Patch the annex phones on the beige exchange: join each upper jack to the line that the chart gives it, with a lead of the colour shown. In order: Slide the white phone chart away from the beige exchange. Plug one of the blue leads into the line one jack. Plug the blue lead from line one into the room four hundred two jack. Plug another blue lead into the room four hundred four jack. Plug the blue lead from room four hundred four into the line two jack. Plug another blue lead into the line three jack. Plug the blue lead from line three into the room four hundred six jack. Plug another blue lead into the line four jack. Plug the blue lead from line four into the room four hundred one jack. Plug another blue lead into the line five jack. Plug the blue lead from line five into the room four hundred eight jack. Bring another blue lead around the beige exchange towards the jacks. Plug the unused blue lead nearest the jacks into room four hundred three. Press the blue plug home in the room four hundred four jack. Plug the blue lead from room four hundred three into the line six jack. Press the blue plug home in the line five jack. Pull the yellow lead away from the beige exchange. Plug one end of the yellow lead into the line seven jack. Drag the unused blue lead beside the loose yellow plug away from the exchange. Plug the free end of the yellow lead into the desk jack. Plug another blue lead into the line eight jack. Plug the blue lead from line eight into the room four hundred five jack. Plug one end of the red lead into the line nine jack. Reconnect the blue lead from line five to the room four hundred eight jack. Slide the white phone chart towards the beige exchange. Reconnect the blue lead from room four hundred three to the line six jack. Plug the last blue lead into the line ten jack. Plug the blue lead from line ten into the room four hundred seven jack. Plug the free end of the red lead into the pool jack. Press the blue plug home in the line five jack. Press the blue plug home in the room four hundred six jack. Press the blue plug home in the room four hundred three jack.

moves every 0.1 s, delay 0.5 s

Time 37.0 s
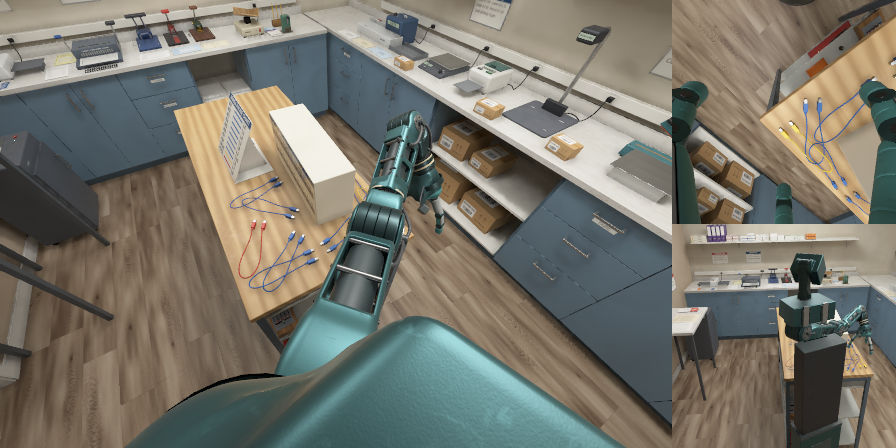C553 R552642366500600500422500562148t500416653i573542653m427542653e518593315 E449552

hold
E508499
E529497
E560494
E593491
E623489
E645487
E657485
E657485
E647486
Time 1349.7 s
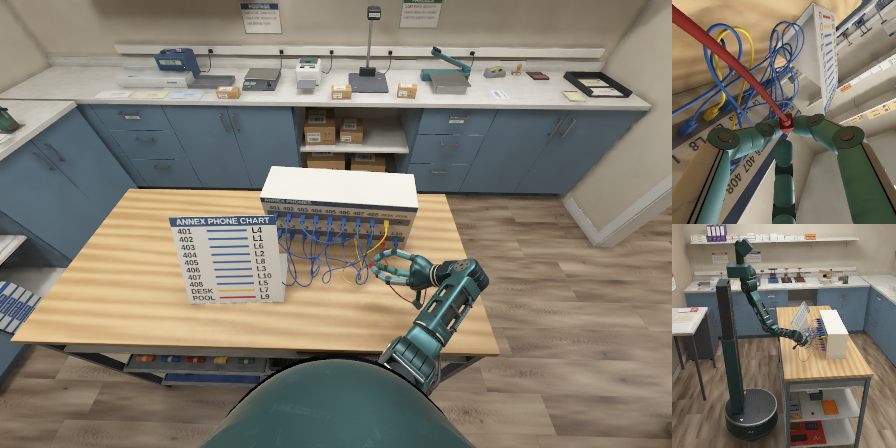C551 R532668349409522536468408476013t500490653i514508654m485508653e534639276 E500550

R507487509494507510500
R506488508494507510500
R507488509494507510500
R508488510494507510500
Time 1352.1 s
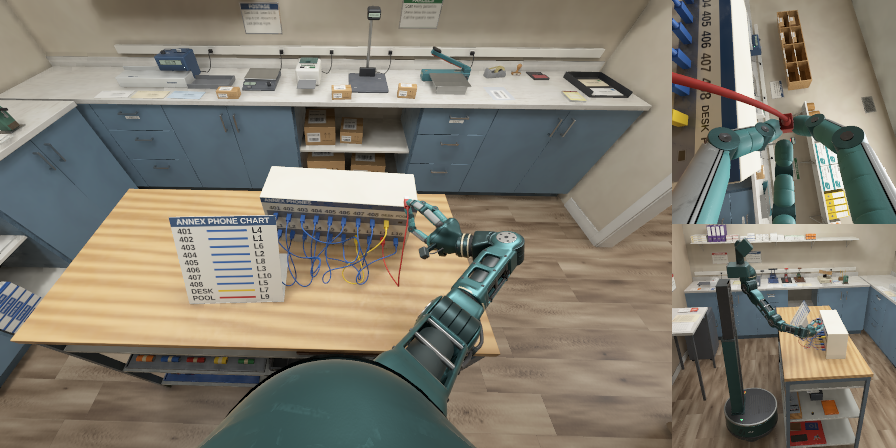C551 R553633375439490579553421531013t500490653i515508654m485508653e550621288 E500550

hold
hold
R500504500
R500510500e500507500
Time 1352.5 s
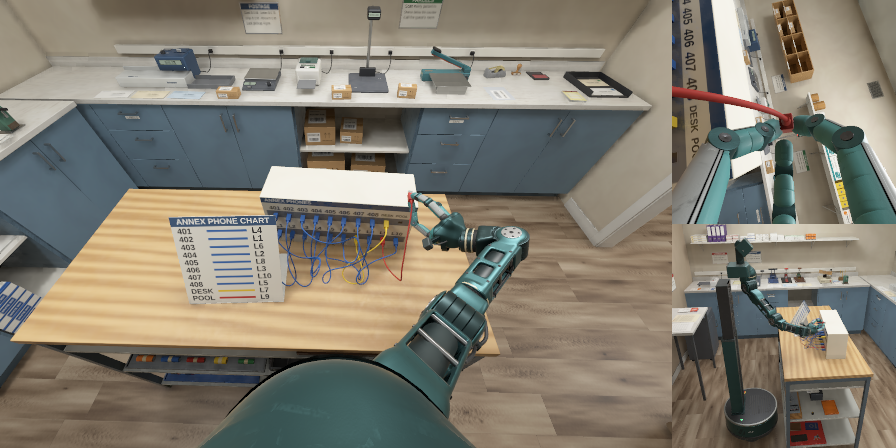C551 R555630376442491581559426534013t500490653i515508654m485508653e551618290 E500550

R500516500e500516500
R500522500e500522500
R500526500e500521501
R500525500e500520501
R500522500e500520500
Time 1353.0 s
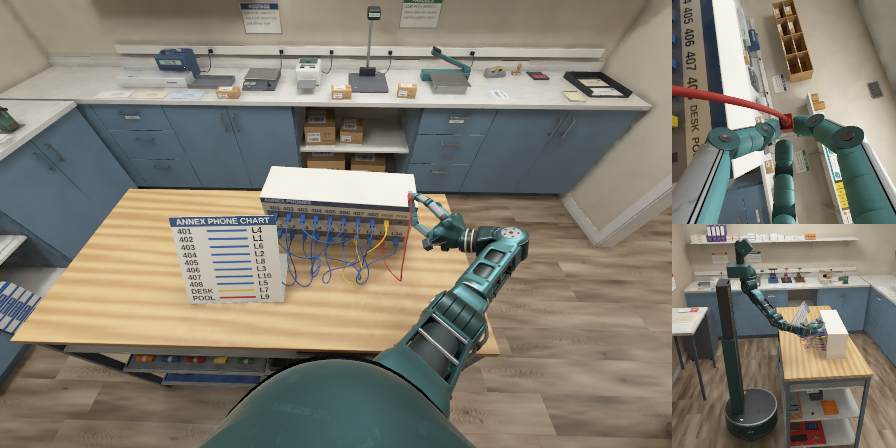C551 R555631376442490581559426533013t500490653i515508654m485508653e552618290 E500550

R500521500e500521500
R500521500e500521500
R500520500e500521500
R500519500e500521500
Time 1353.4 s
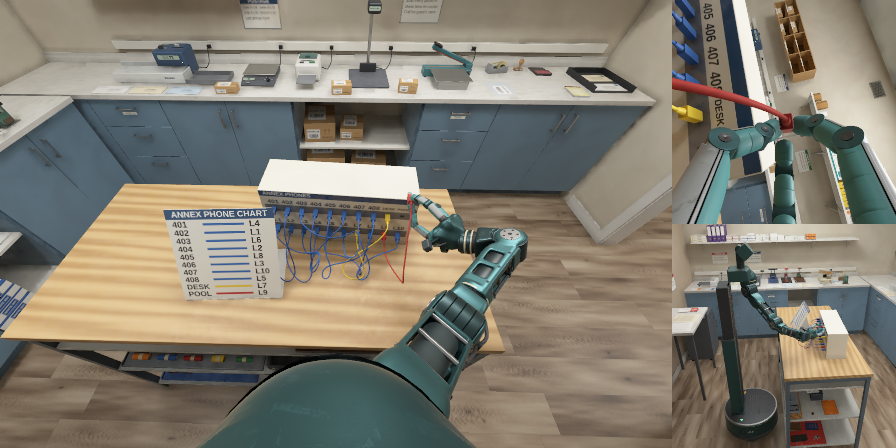C551 R555632376442490581559426533013t500490653i515508654m485508653e552617290 E500550

R499520500e500521500
R499520500e500520500
R500520500e500519500
R500520500e500520500
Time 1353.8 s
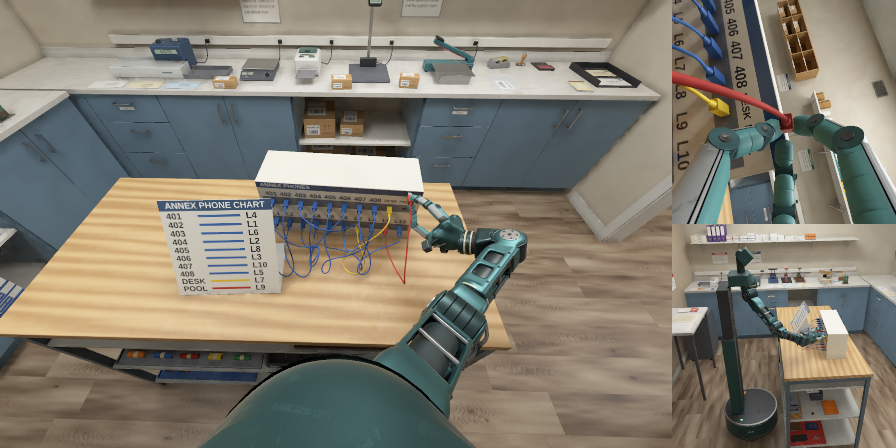C551 R555632376442490581559426533013t500490653i515508654m485508653e552617290 E500550

R500519500e500521500
R500519500e500521500
R500517500e500521500
R500511500e500518500
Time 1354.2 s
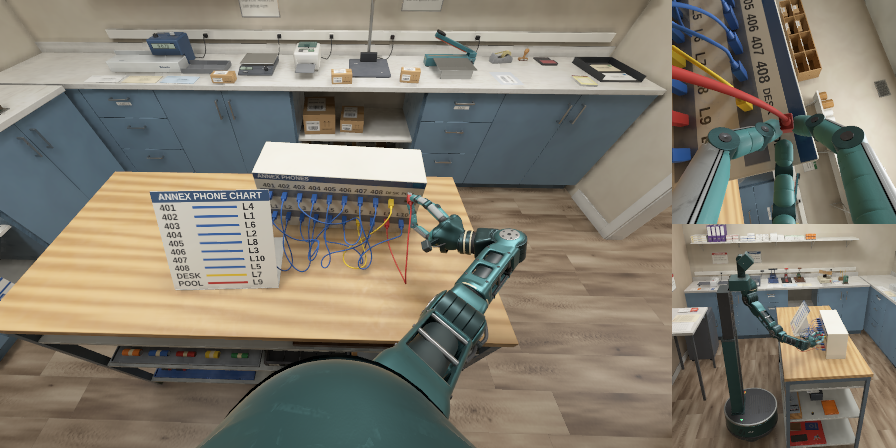C551 R555632376442490581559426533013t500490653i515508654m485508653e552617290 E500550

hold
hold
hold
hold
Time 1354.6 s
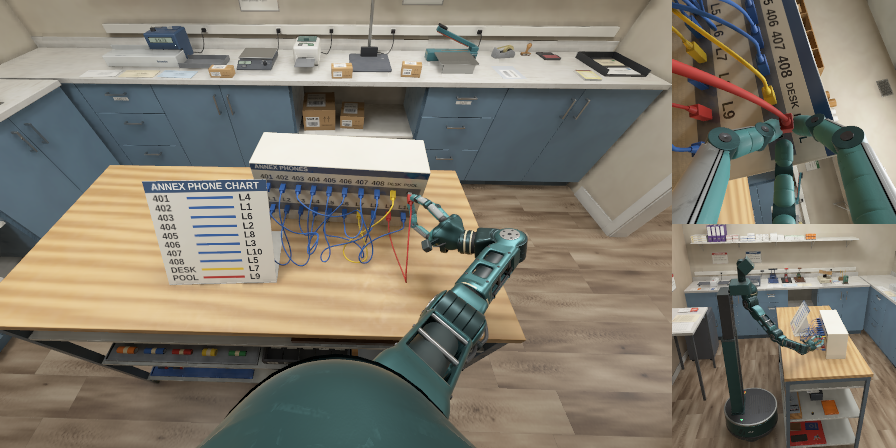C551 R555632376442490581559426533013t500490653i515508654m485508653e552617290 E500550

hold
R500501501500500499500
R500500501500500498500
R501500503501500497500
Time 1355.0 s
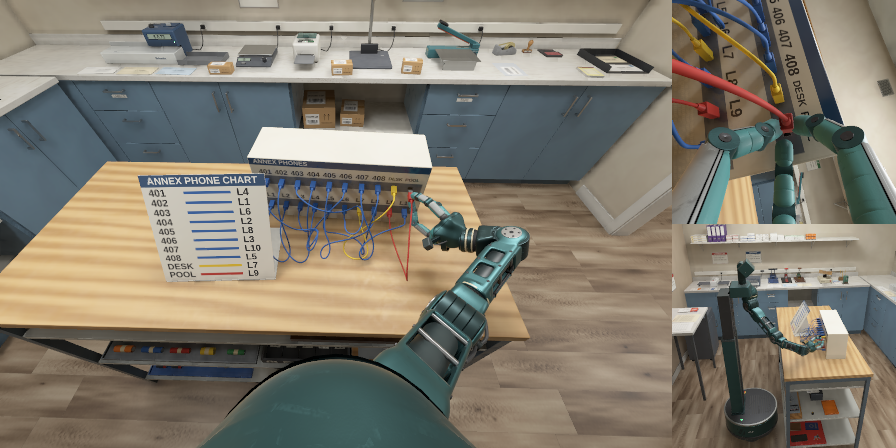C551 R555630376442490581558426533013t500490653i515508654m485508653e552618290 E500550

R501501504501500496500
R501500505501500495500
R501500505500500495500
R501500504
R501500503500500498500
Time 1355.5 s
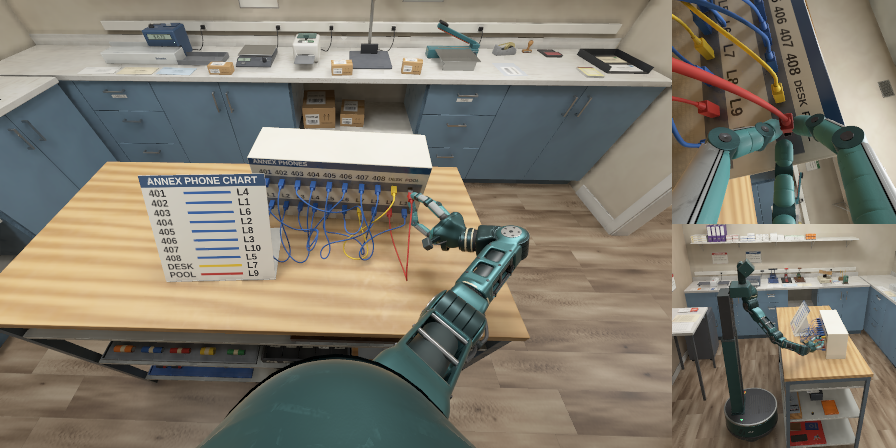C551 R555630377442491581557425533013t500490653i515508654m485508653e551618290 E500550

hold
hold
hold
hold
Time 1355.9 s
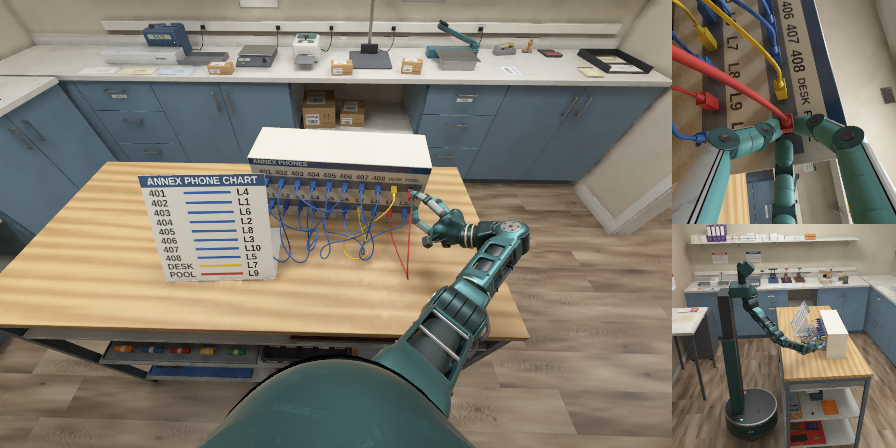C551 R555630379441494581552421533013t500490653i515508654m485508653e552616291 E500550

hold
R500500501
hold
R500500503
R500500504
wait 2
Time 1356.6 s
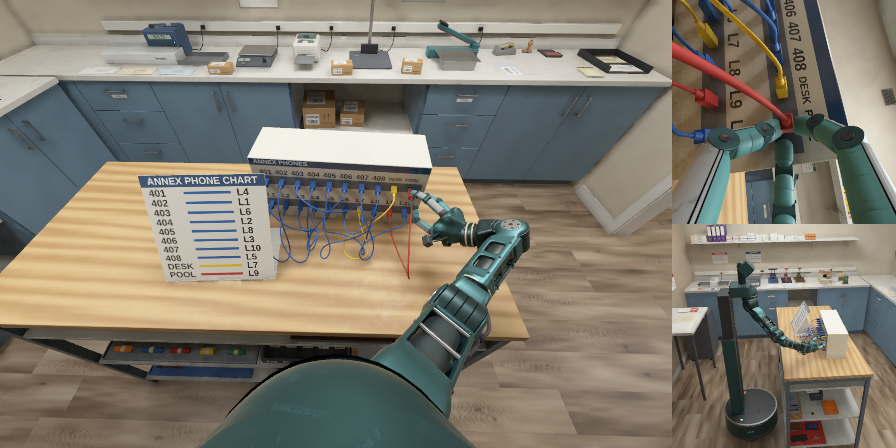C551 R556630379441495581551420532013t500490653i515508654m485508653e552616292 E500550

hold
hold
hold
R499500501
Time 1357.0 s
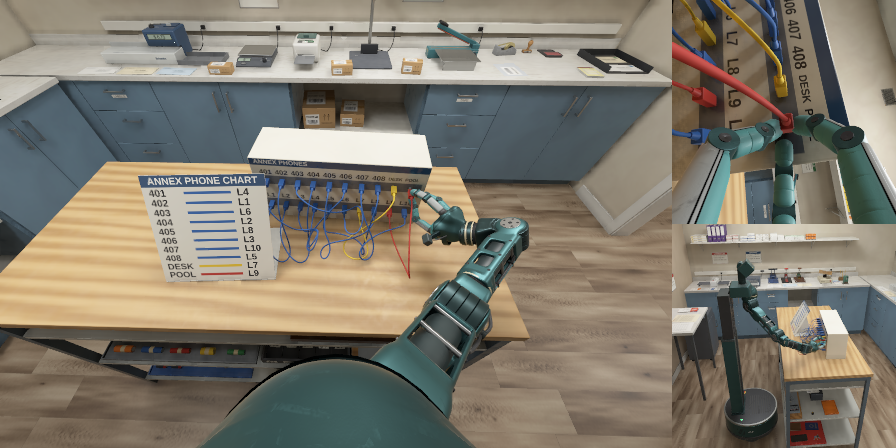C551 R556630380441495581551420532013t500490652i515508654m485508653e553614293 E500550

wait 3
Rt500499500
hold
R500501502t500501500
R499501504t500505498
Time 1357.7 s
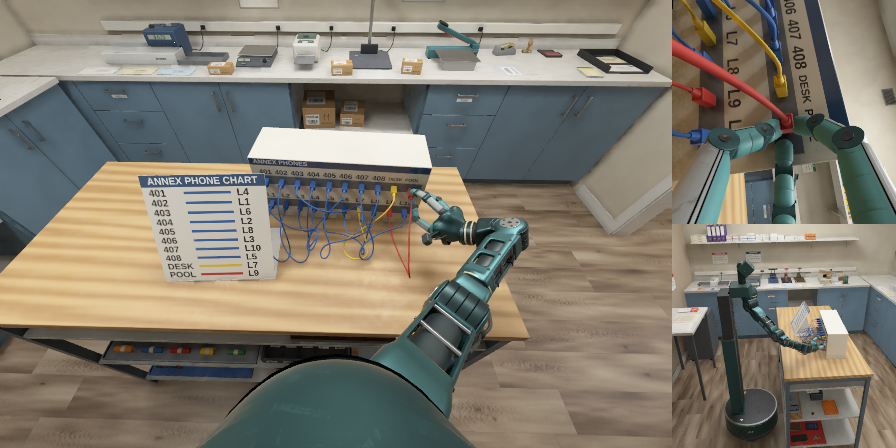C551 R556630381441495581551420532013t500490652i515508654m485508653e552614293 E500550

R499501505t500508497
Rt500511495
R499501506
hold
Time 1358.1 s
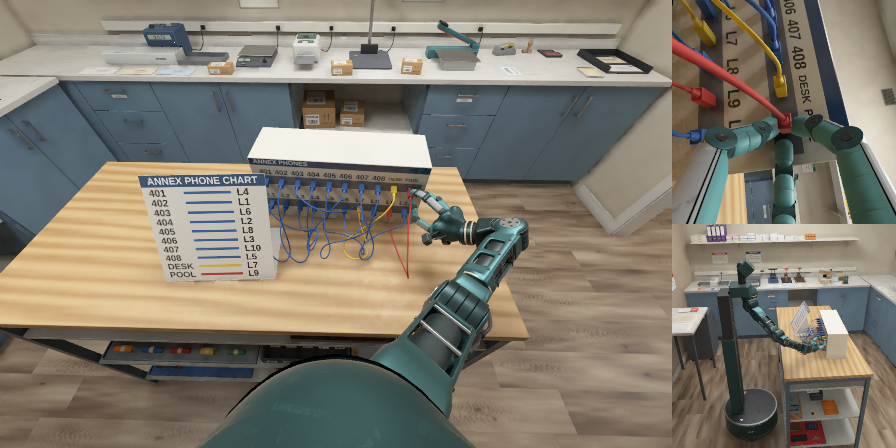C551 R556630381441495581551420532014t500487653i513508653m485508653e552614293 E500550

hold
R500500505500501498500
R500499505500501497500
R500498505499500496500
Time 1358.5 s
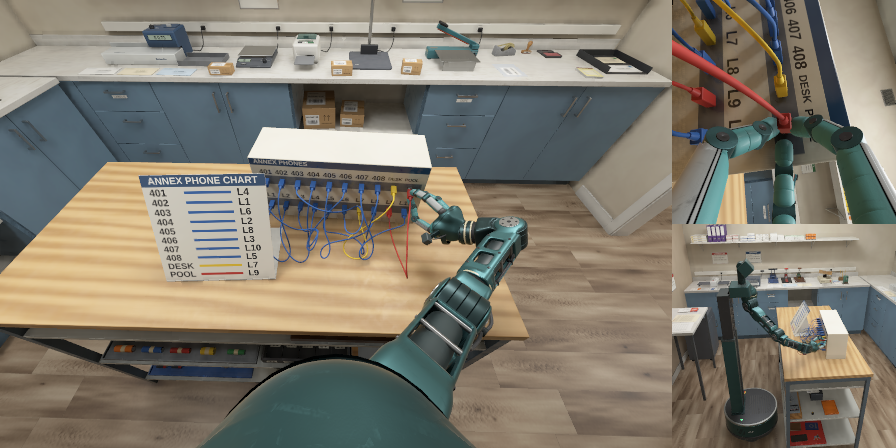C551 R556630381441495580551420532013t500487653i513507653m485508653e553613294 E500550

R500498505499500496500
R500498505499501496500
R500498505500501496500t500505499
Rt500507498
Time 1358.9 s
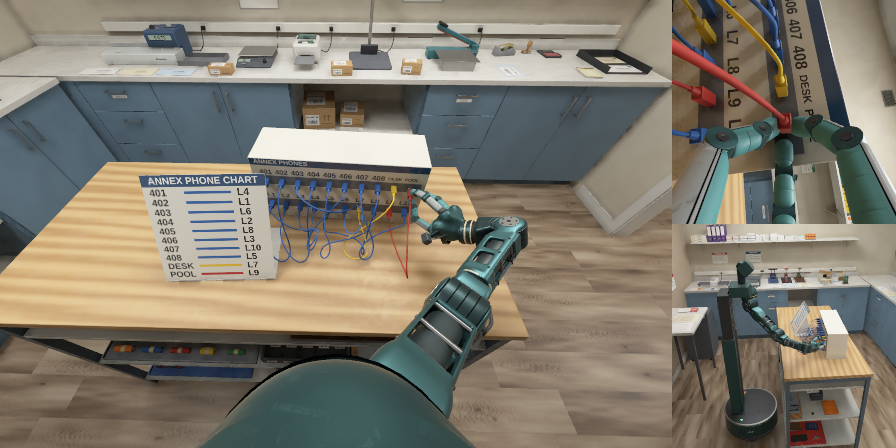C551 R556630382441495580550419532013t500487653i513507653m485508653e553613294 E500550

R500499503500500499500t500510496
Rt500513494
Rt500516492
Rt500518490
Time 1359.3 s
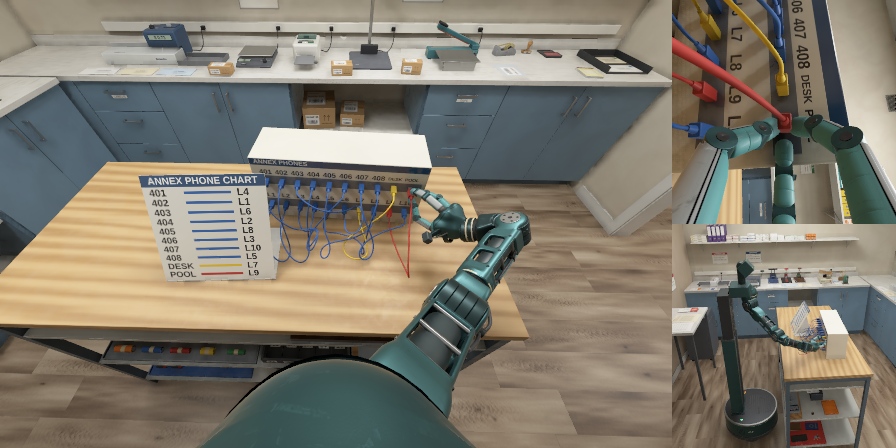C551 R556630382441499581546417533013t500487653i513507653m485508653e552614294 E500550

hold
R499499501
hold
hold
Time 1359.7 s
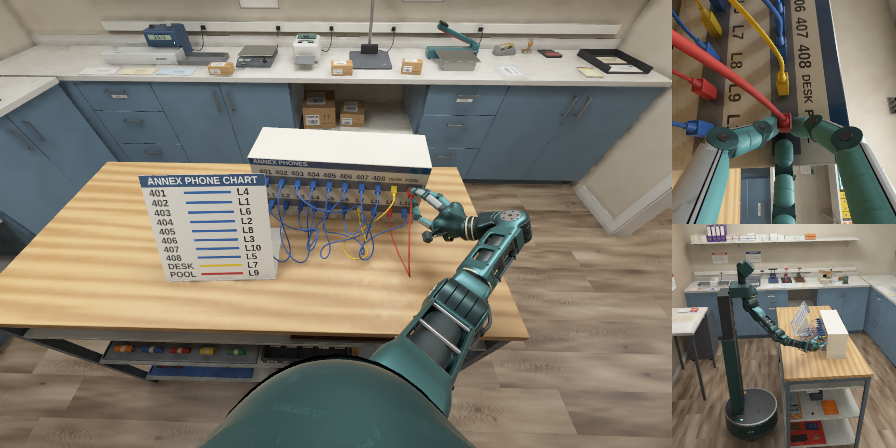C551 R556630382441501580544417533013t500487654i513507653m485508653e552614294 E500550

hold
hold
Rt500493500i503502500
Rt500488499i509505499
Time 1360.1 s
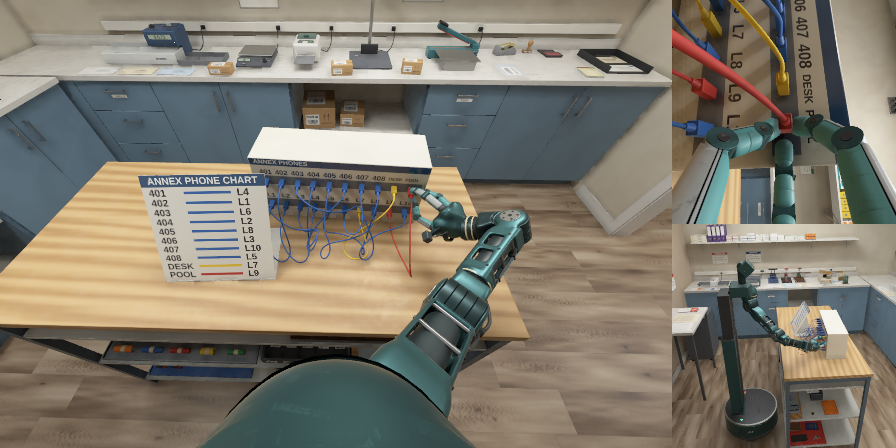C551 R556630382441501581544417533013t500488653i513508653m485508653e552614293 E500550

Rt500488498
Rt500492499i510506499
Rt500502501i505503501
Rt500507501i502501500
Rt500507501
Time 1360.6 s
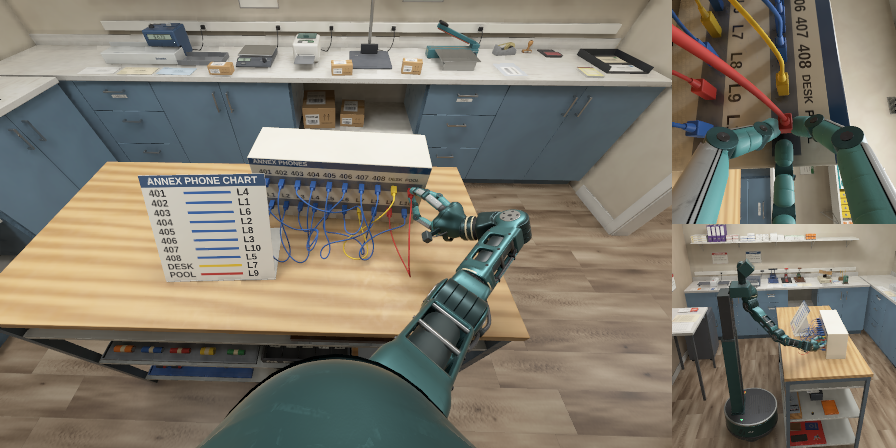C551 R556630382441500581544417533014t500487653i514508653m485508653e552614293 E500550

Rt500505500
Rt500502500
hold
hold
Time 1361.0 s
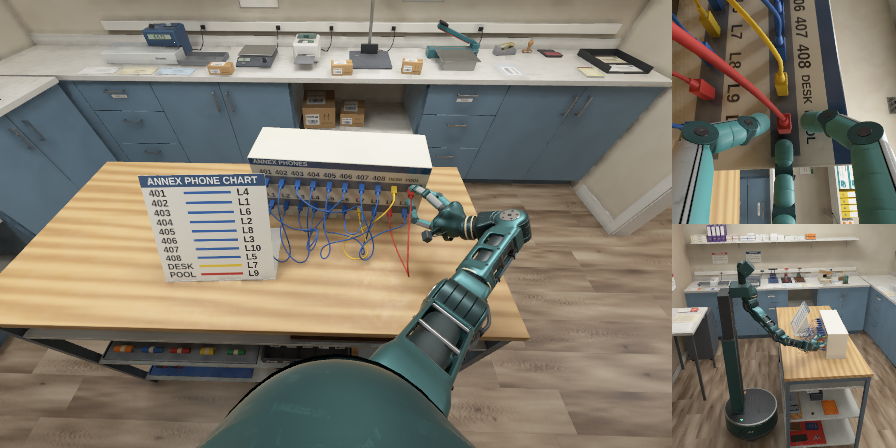C551 R556629382441500581544416533029t500476652i524514652m485508653e552614293 E500550

R499500495
R498501491
R497501489
R496500490
R497501494
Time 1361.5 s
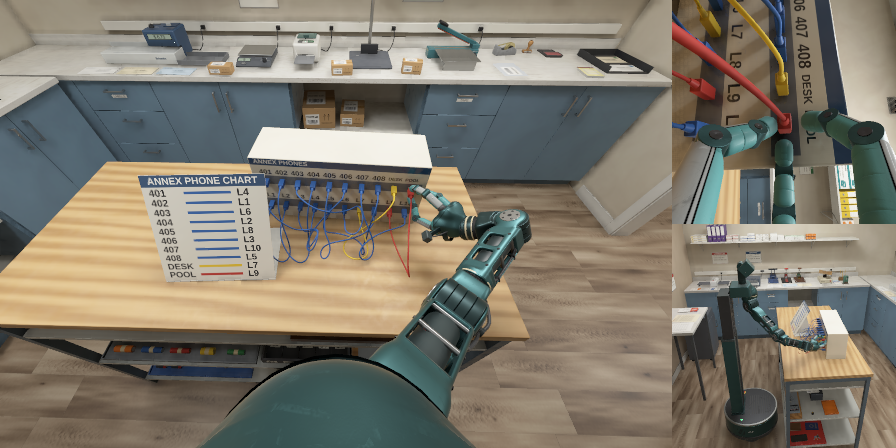C551 R556629382441500581544416533024t500484652i524514652m485508653e552614293 E500550

hold
hold
hold
Rt500508500i491495500
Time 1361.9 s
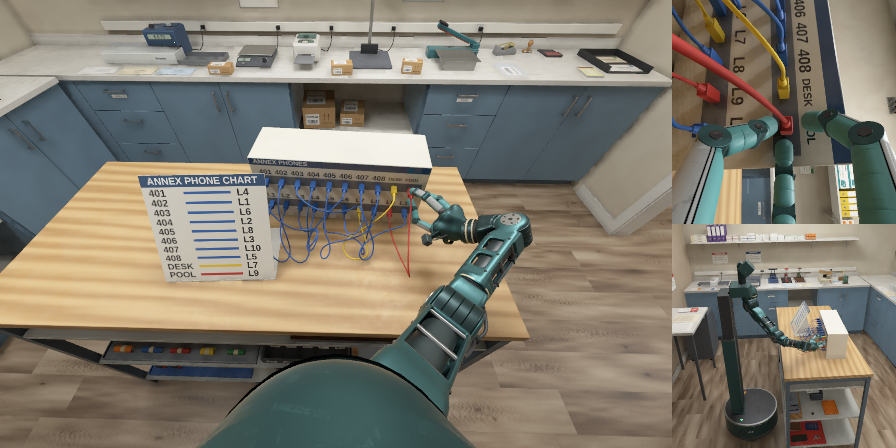C551 R555630379441500581544416533024t500484652i524514652m485508653e551618291 E500550

Ri489494500
Ri488493499
Ri487492496
Ri487492495
